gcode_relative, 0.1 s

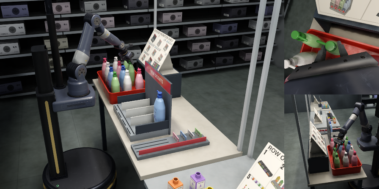R 536 292 995, 48 31 -82, 54 -84 0, 39. Base. Camera -111 -1963 1799, 29 86 -43, 95 -32 -1

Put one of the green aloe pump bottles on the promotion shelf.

G91 G1 X0.0 Y0.0 Z0.0 A0.0 B0.0 C0.0 S16.0
